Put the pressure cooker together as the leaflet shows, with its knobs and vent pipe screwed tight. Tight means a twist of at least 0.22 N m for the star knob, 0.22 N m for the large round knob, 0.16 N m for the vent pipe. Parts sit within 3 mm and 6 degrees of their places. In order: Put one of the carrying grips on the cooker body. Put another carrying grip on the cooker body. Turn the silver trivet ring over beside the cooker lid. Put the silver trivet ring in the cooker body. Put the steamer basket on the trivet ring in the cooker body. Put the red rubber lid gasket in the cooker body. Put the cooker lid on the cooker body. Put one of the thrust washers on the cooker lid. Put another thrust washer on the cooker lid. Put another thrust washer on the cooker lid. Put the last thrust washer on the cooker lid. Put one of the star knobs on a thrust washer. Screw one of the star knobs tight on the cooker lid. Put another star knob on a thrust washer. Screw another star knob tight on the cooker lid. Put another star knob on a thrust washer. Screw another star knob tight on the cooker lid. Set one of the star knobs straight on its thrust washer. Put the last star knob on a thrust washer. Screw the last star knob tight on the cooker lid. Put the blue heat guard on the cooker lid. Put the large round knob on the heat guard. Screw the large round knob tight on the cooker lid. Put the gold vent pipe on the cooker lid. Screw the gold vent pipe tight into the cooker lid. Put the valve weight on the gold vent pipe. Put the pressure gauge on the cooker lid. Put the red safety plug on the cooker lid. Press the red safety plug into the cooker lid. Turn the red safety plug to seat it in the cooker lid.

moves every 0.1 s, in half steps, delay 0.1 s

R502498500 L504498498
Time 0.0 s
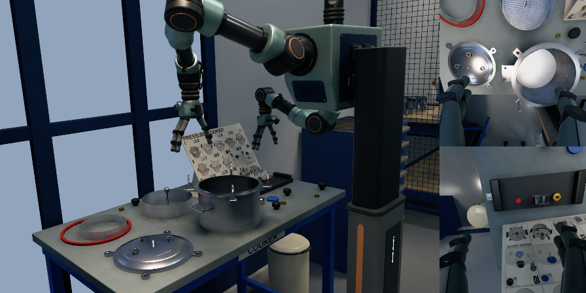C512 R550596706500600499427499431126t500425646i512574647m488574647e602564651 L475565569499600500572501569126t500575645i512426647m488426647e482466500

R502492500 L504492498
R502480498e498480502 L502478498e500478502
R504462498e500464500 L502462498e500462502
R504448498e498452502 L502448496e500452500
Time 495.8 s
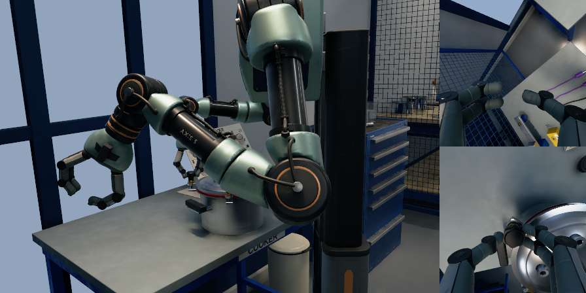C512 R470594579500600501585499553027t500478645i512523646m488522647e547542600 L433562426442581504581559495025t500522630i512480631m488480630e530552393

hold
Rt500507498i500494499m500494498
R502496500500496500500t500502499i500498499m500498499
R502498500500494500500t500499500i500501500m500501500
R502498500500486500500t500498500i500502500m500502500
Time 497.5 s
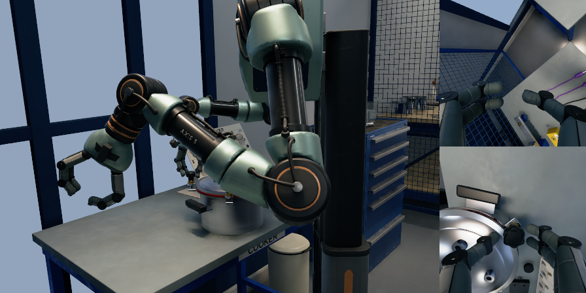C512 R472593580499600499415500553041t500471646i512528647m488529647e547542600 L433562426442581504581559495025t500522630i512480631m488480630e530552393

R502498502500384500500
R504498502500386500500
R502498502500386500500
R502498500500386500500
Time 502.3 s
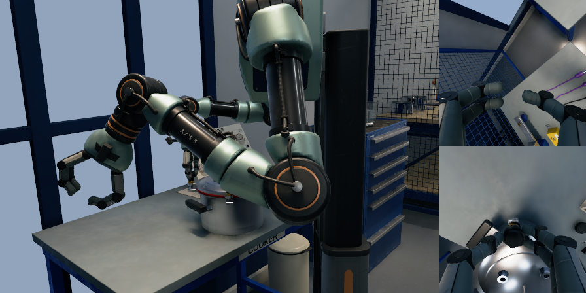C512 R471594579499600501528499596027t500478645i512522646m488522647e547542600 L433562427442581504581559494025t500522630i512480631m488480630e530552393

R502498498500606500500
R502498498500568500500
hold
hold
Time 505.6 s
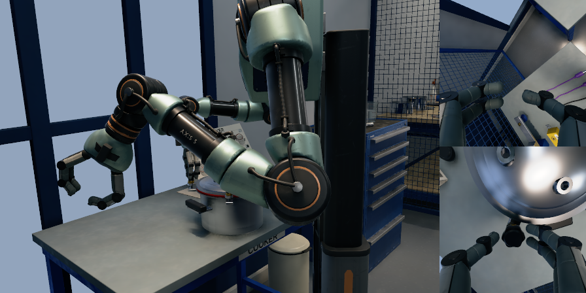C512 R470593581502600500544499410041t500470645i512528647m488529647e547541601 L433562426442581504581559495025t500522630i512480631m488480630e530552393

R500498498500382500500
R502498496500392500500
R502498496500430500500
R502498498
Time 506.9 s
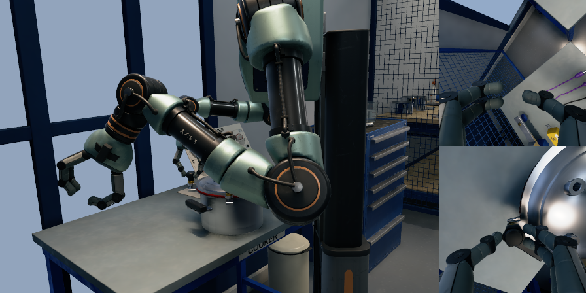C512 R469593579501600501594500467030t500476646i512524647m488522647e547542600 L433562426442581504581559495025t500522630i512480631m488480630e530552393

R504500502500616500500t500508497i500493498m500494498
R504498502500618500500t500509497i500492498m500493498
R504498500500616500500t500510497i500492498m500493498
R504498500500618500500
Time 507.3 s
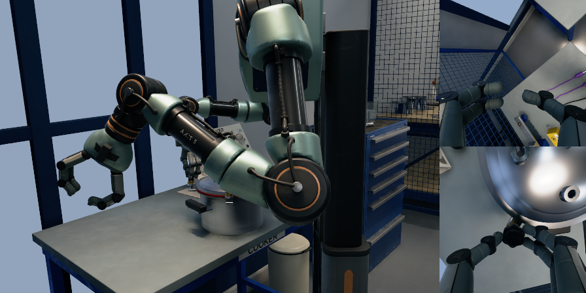C512 R469594581502600500539499408028t500477645i512523646m488521646e547542600 L433562426442581504581559495025t500522630i512480631m488480630e530552393

R504498500500616500500
R506498501500618500500t500508497m500494498
R506498499500618500500t500509497m500493498
R504498498500616500500
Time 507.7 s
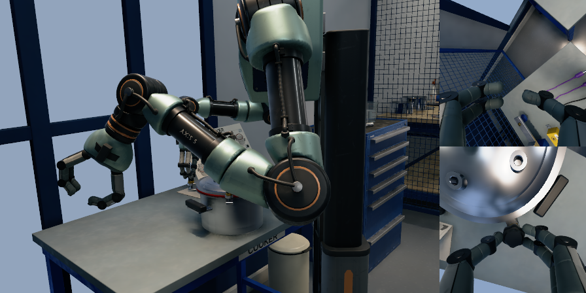C512 R470594581501600499456499410027t500477645i512523646m488521646e547541601 L433562427442581504581559495025t500522630i512480631m488480630e530552393

R504498498500616500500
R506498499500618500500
R504498496502618500500
R504498496500618500500
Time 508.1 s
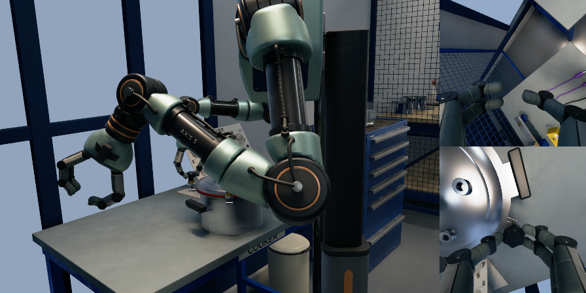C512 R472594581500600498404499472027t500477645i512523646m488521646e548541602 L433562427442581504581559495025t500522630i512480631m488480630e530552393

R504498496500618500500
R502498496500618500500
R500498496500618500500
R500498496500618500500
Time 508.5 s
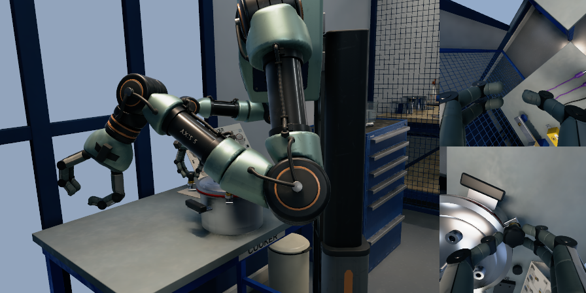C512 R472594580499600499416500555027t500477645i512523646m488521646e548541601 L433562427442581504581559494025t500522630i512480631m488480630e530552393

R500498496500618500500
R500498498500616500500
R498498498500618500500
R498498498500618500500
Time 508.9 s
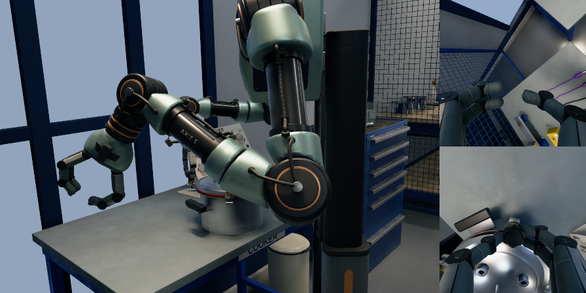C512 R472594579499600500485500599027t500477645i512523646m488521646e547542600 L433562426442581504581559494025t500522630i512480631m488480630e530552393

R498498498500618500500
R500498500500616500500
R500498500502612500500
R500498500502570500500
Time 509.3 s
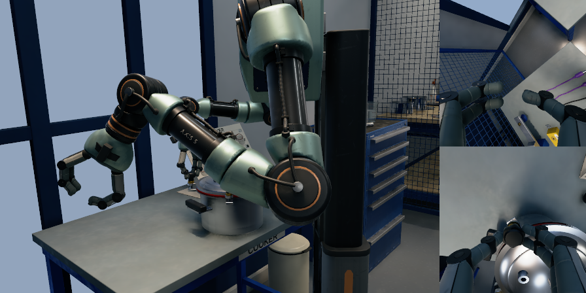C512 R471594579500600501565500576027t500477645i512523646m488521646e547542600 L433562426442581504581559495025t500522630i512480631m488480630e530552393

R502498500500526500500
R502498500t500508498m500494498
Rt500507498i500494498
Rt500505499i500496499m500496499
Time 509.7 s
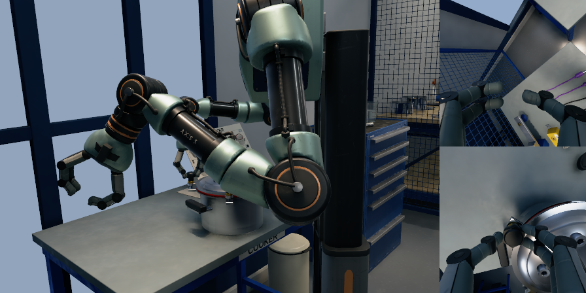C512 R470594579500600501585499552027t500477645i512523646m488521646e547542600 L433562426442581504581559495025t500522630i512480631m488480630e530552393

Rt500502500i500499500m500499500
R502498500500498502500t500499500i500501500m500501500
R502498500500494502500t500498500i500502500m500502500
R502498500500486500500t500497500i500503500m500503500
R502498498500450500500t500496500i500504500m500504500
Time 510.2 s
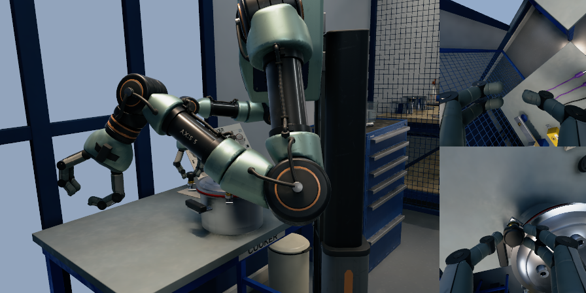C512 R470594579499600501583500555032t500475645i512525647m488523647e547542600 L433562426442581504581559495025t500522630i512480631m488480630e530552393

R502500498500412500500m500505500
R502500498500392500500
R504498498500388500500t500498500
R504498498500390500500
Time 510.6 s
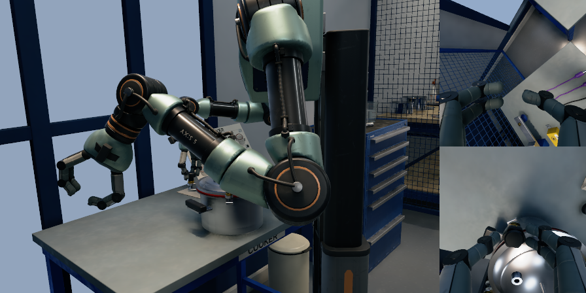C512 R471594579499600501535500594039t500472646i512528647m488528647e547542600 L433562426442581504581559495025t500522630i512480631m488480630e530552393

R504498498500388500500
R504498500500386500500
R504498500500390500500
R504498502500390500500
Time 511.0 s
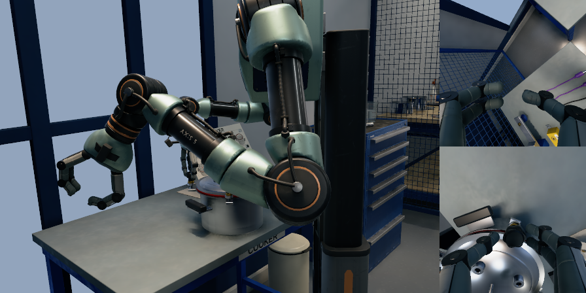C512 R472594579499600500456500590041t500470646i512528647m488529647e547542600 L433562426442581504581559495025t500522630i512480631m488480630e530552393

R504500500500388500500
R504500500500388500500
R502498500500388500500
R502498502500388500500
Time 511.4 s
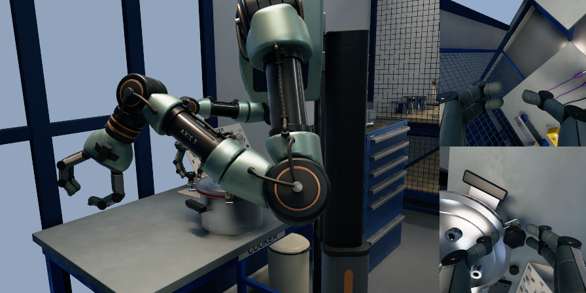C512 R472594580500600499405500530041t500470646i512528647m488529647e548542600 L433562426442581504581559495025t500522630i512480631m488480630e530552393

R502498502498390500500
R502498502498388500500
R500498500500386500500
R502498500500386502500
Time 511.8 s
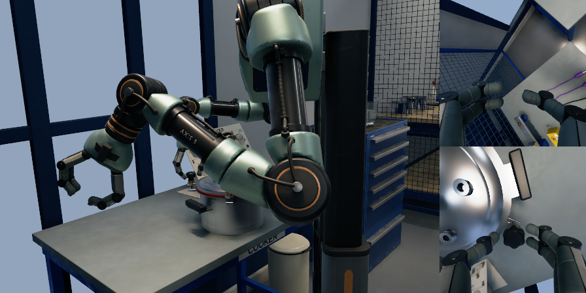C512 R472594581501600498412500452041t500470646i512528647m488529647e548541601 L433562426442581504581559495025t500522630i512480631m488480630e530552393

R502498500500388500500
R502498502500388500500
R500498500500390500500
R500498500500388500500
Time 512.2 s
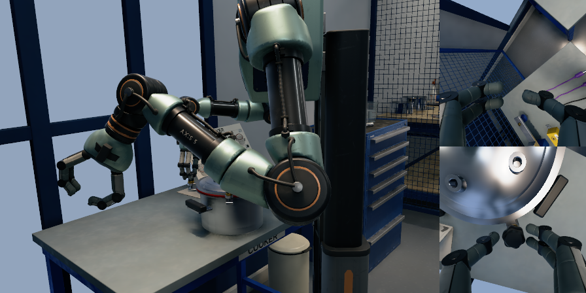C512 R471594581501600499474499403041t500470646i512528647m488529647e547541601 L433562426442581504581559495025t500522630i512480631m488480630e530552393

R500498500500386500500
R500498500500386502500
R500498498500390502500
R502498496500386500500
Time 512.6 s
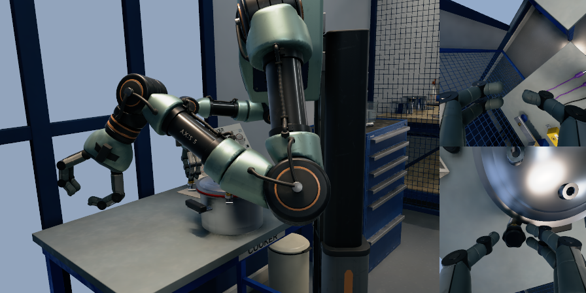C512 R470594581501600500553499415041t500470646i512528647m488529647e547541601 L433562426442581504581559495025t500522630i512480631m488480630e530552393

R502498498500396500500
R502498498500432500500
hold
hold
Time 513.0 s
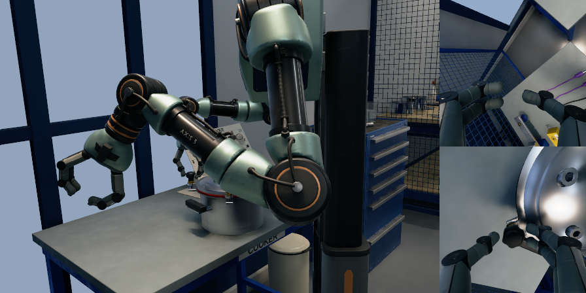C512 R470594580501600501592499460041t500470646i512528647m488529647e547541601 L433562426442581504581559495025t500522630i512480631m488480630e530552393

hold
Rt500505500i500495500m500495500
R502498500500502500500
R502498500500506500500t500505500i500495500m500495500
R502498500500514500500t500505500i500495500m500495500
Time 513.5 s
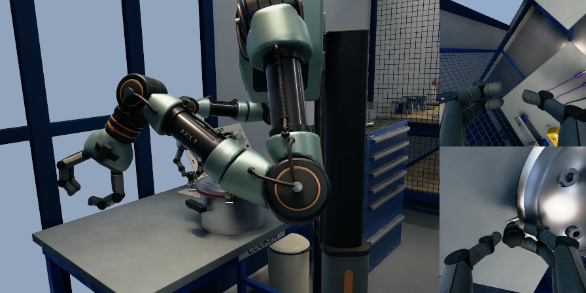C512 R470594580501600501591499459033t500475646i512524647m488525647e547542600 L433562426442581504581559495025t500522630i512480631m488480630e530552393

R504500500500548500500t500505500i500495500m500495500
R504500500500586500500t500500499i500499500m500498500
R504498500502604500500t500505499i500496499m500496499
R504500498502606500500t500511497i500493498m500493498
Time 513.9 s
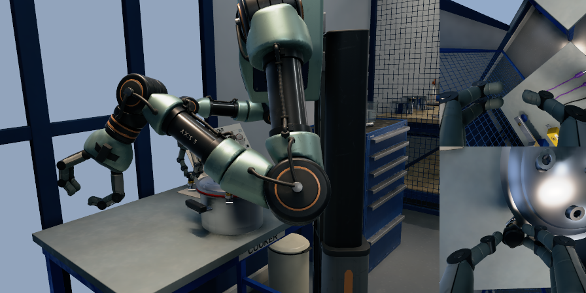C512 R470594580502600500566499425029t500476646i512522647m488522647e547541601 L433562426442581504581559495025t500522630i512480631m488480630e530552393

R502500498500610500500t500515495i500490496m500490496
R504498498500610502500i500491497
R504498498500608502500t500515495i500490497m500490497
R502498498500608500500t500514495
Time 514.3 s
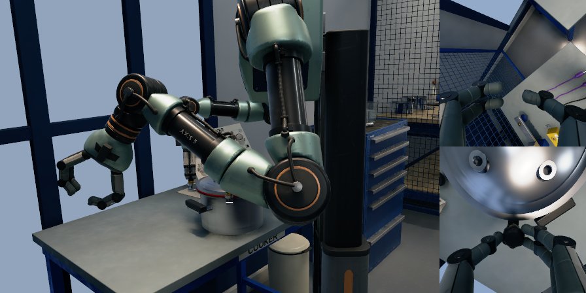C512 R470594581501600500494500400027t500477645i512521646m488522646e547541601 L433562427442581504581559495025t500522630i512480631m488480630e530552393

R504498498500608500500
R504498498500608500500
R504498498500610500500
R502498496500608500500
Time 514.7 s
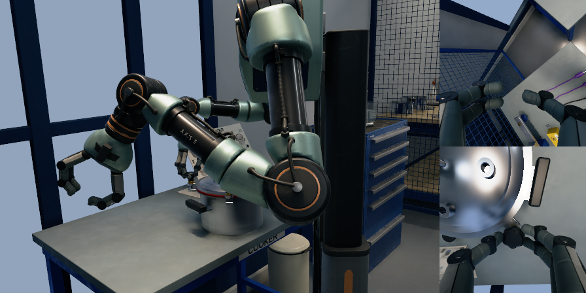C512 R471594581501600499425500434027t500478645i512521646m488522646e548541601 L433562426442581504581559495025t500522630i512480631m488480630e530552393

R502498496500608500500
R502498496500610500500
R502498498500608500500
R502498496500608500500
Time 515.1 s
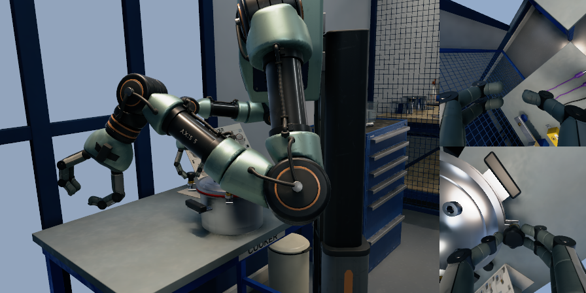C512 R472594580500600499400500506027t500478645i512521646m488522646e547542600 L433562427442581504581559494025t500522630i512480631m488480630e530552393

R502498496500610502500
R502496498500600502500
R502496498500564500500
R502498498500524500500
